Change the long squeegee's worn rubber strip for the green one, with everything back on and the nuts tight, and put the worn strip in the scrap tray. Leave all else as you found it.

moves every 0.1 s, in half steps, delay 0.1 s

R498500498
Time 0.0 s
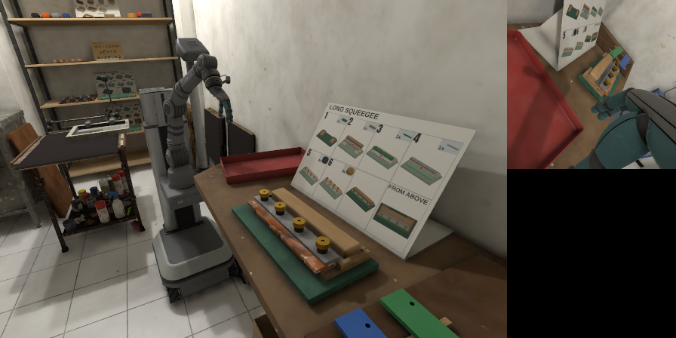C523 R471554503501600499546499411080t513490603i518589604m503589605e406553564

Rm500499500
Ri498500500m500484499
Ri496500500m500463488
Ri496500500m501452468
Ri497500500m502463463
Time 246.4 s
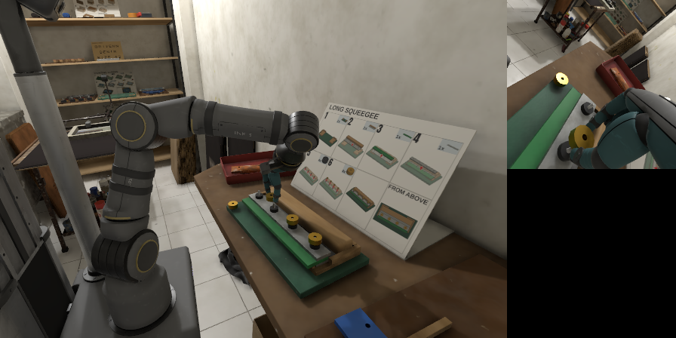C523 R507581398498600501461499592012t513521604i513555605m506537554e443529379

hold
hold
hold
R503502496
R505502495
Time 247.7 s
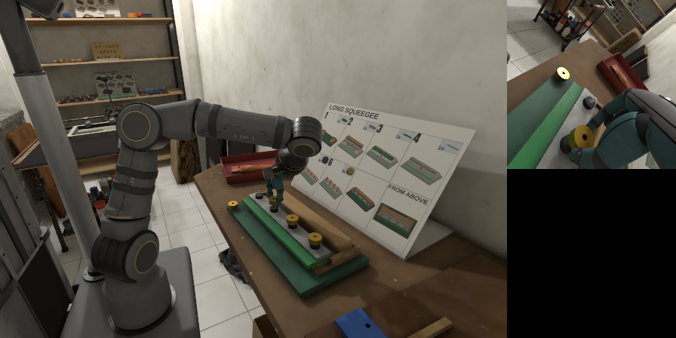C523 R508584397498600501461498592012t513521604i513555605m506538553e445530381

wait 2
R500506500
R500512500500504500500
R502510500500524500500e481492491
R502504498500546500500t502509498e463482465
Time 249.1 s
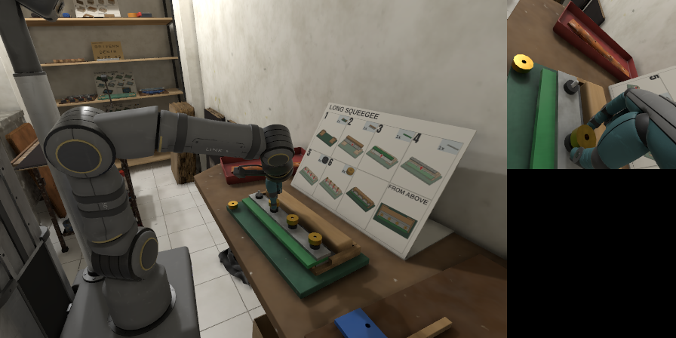C523 R507586398498600501523499597012t513522604i513556605m506538553e433527347

hold
hold
hold
hold
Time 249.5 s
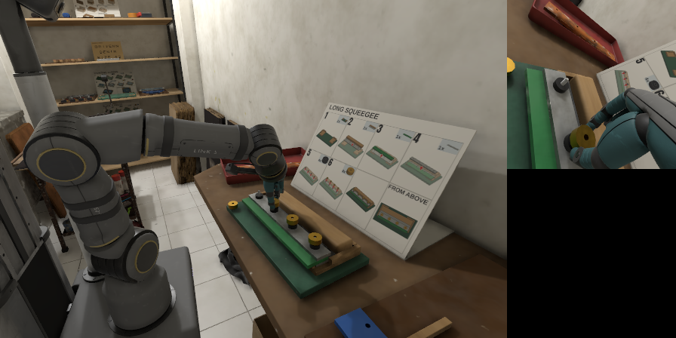C523 R507586398500600502538499593012t513522604i513556605m506538553e430528344

Rt502505499i500495499
Rt500501500i500499500
Rt500499500i500501500
Rt500498500i500501500
Rt500498500i500502500
Rt500497500i500502500
Rt500493500i500508500m500499503
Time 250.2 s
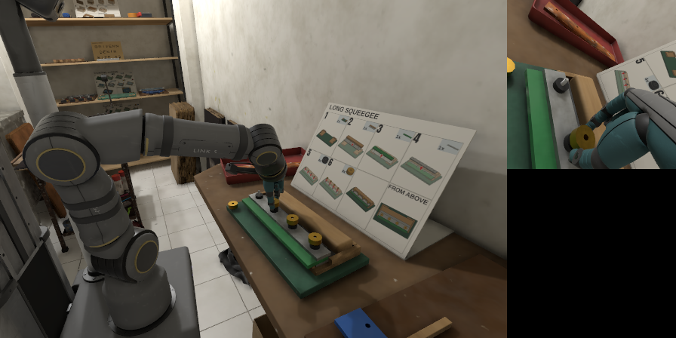C523 R507585398500600502538499593016t513520604i513558606m506538553e430528344

Rt500493500i500508500m500500505
Rm500500506
Rm500500505
Rm500500504
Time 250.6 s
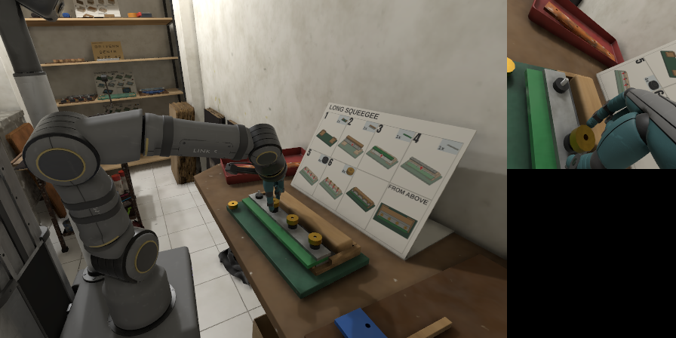C523 R507585398500600502538499593025t513513604i513566606m506537557e430528344

Rm500499504
hold
R502500500
hold
hold
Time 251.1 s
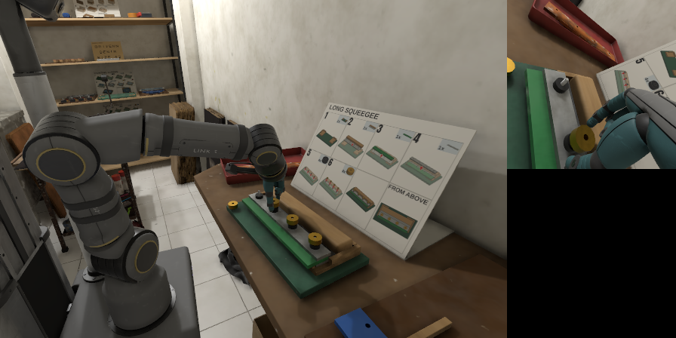C523 R507585398500600502538499593026t513512604i513567606m506536562e430528344

R494500523
R488500545
R494500560
R508500558
R529500544500500498500
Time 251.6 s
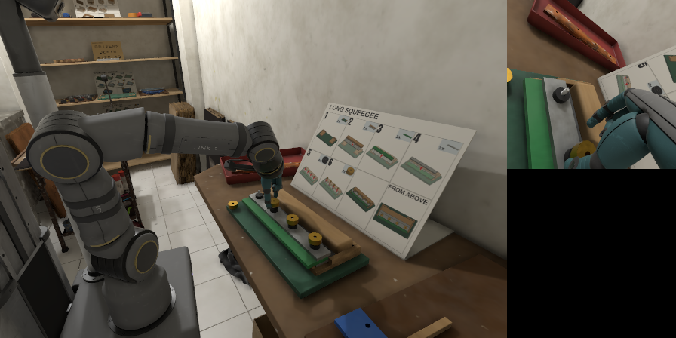C523 R506585403499600501538499593030t513509605i513567606m506536562e430527346

R546500524t498507500
R551500497t495508500
R548500470t492505500
R524500454t491501500
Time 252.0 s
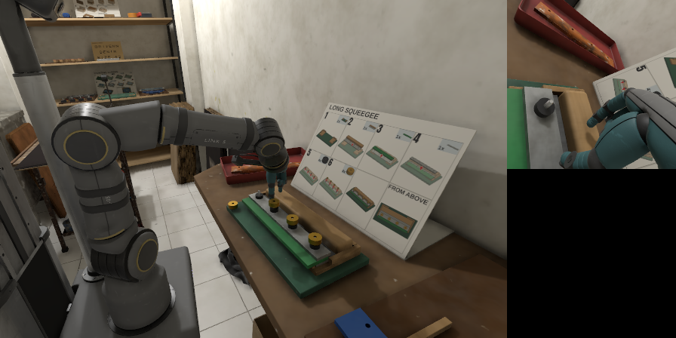C523 R511585409500600501538499592024t518514605i513567606m506536562e434526355

R499498447
R470498460t499497500
R455498476t502497500
R451500504t503497500
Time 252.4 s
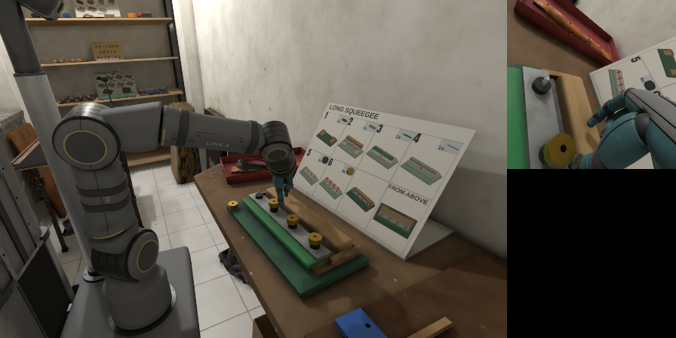C523 R513585401500600502538498592023t510515605i513567606m506536562e433526352

R457500525t506497500
R476500545t507499500
R501500551
R525500543t504505500
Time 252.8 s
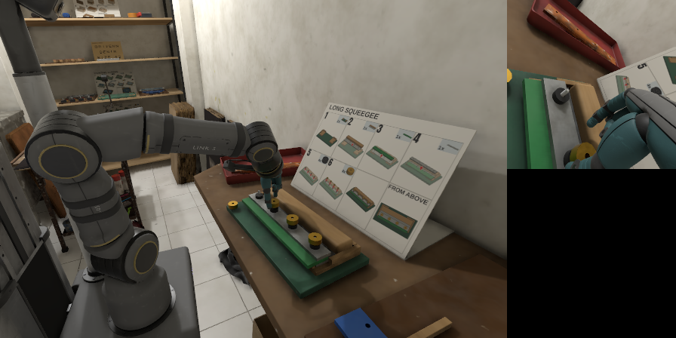C523 R506585403501600502538498593032t512507604i513567606m506536562e429527346

R545500524t501505500
R550500494t499505500
R546500471t496504500
R526502454t493501500
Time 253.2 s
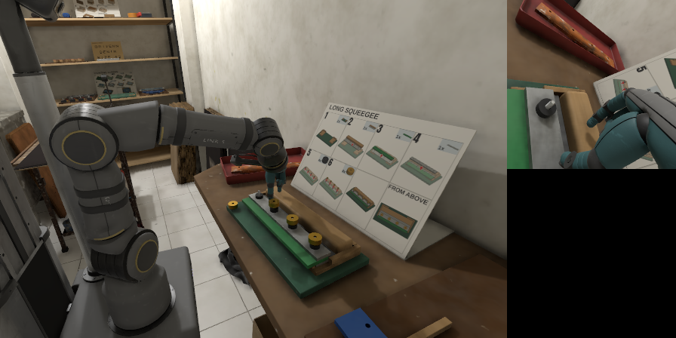C523 R510585409500600501538499592025t520514604i513567606m506536562e433526354

R503502448t492496500
R475504455t493492501
R456504472t496489501e472510430
R449504501t499489501
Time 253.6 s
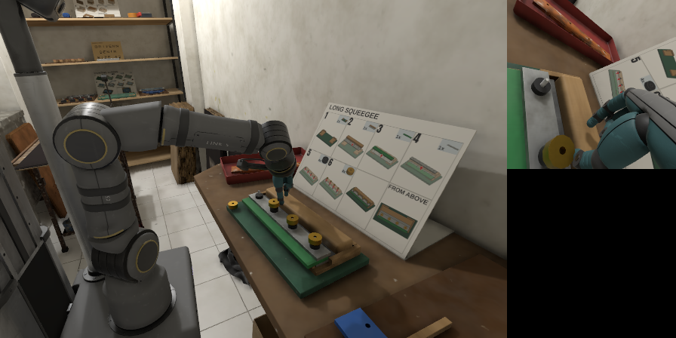C523 R513585402500600502538498592019t511519604i513567606m506536562e433526353

R455502527t503492500
R476502546t505497500
R501502553t505501500
R527500541t504503500
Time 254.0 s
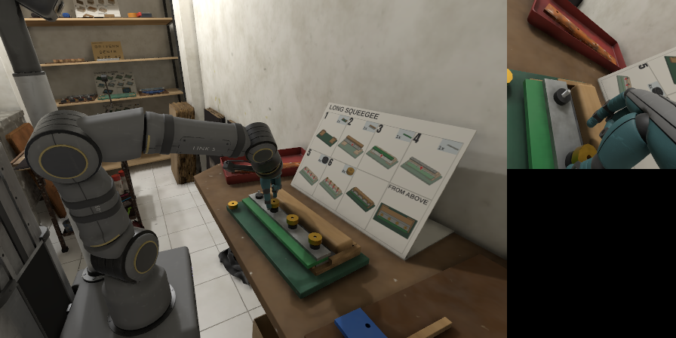C523 R505586404500600502538498593033t510506604i513567606m506536562e430527346

R546498524t502505500
R551498497t499506500
R547500474t495506500
R524500454t492503500
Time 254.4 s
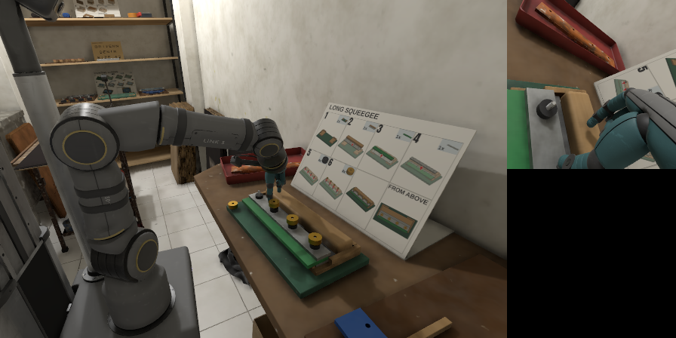C523 R510586409500600501538499592028t520510604i513567606m506536562e434526354

R502500443t492499500
R474500453t494495500
R457502470t497491501
R452504498t501491501
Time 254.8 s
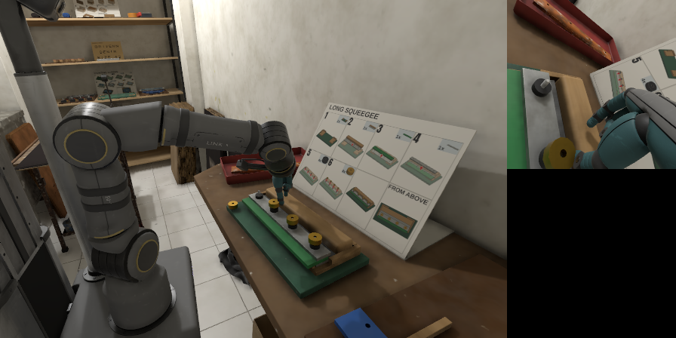C523 R512586402500600502538498592020t509519603i513567606m506536562e433526353

R455504523t505493501
R476504543t508497501
R499502551t509502501
R527500543t507506501
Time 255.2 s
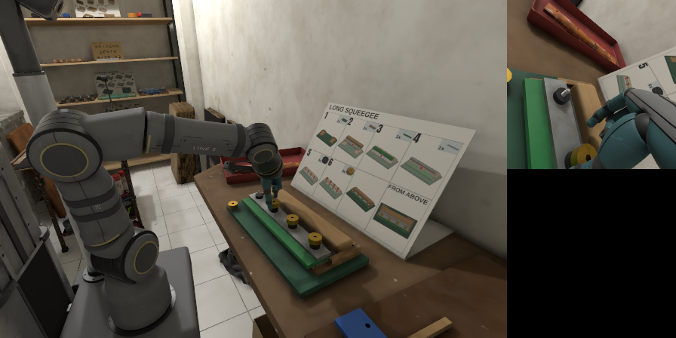C523 R506586403501600502538498593033t507506604i513567606m506536562e430527347

R546500524t504509500
R552500495t500509500
R546500471t496508499
R525500452t493503500
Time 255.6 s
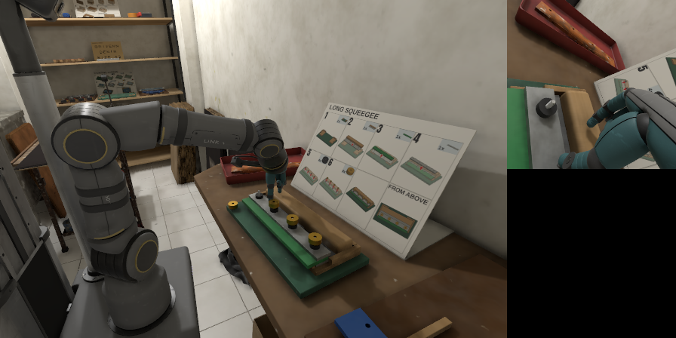C523 R511586409500600501538499592027t520512605i513567606m506536562e434526355

R500500443t492498500
R474502453t493494500
R454502472t496490501
R449502499t500490501
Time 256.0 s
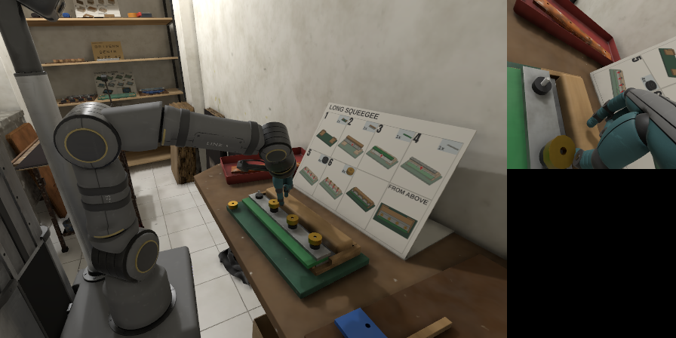C523 R513586402500600502538498592018t511520604i513567606m506536562e433526353

R454500518t504492501
R475498502t507496500
R496496477t508500500
R506498467t505503500e499504484
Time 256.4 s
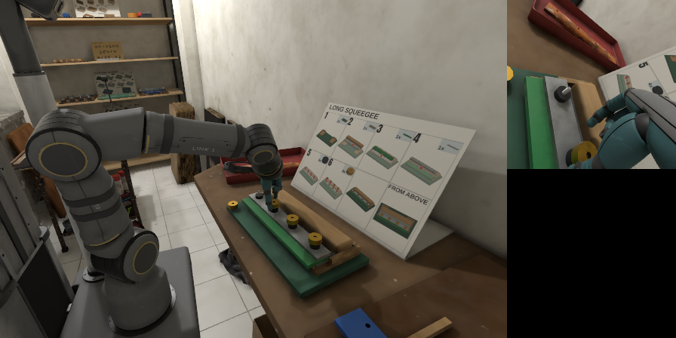C523 R506586402501600502538498593032t507507604i513567606m506536562e429527346

R506498475t502503500
Rt500503500
Rt499503500
hold
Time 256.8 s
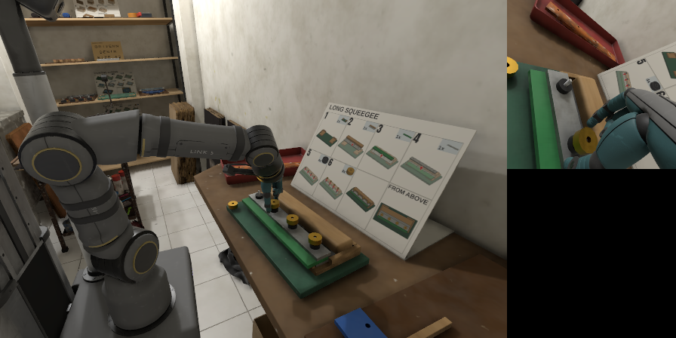C523 R506586398500600502538498593029t514510604i513567606m506536562e429528344

hold
R492500521
R487502542
R494502558
R510502559
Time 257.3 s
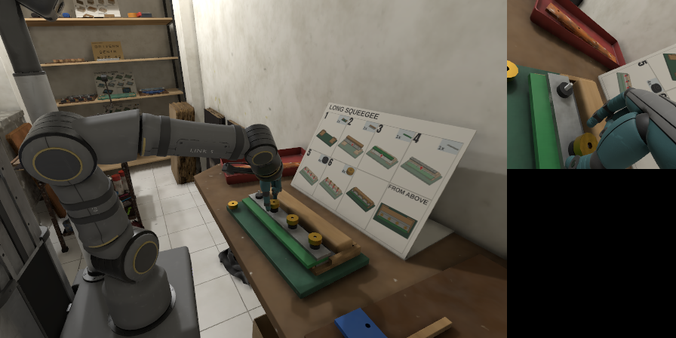C523 R505586400500600502538498593027t513512604i513567606m506536562e428527345

R533500542
R549498523
R552498495
R547498474t494501500
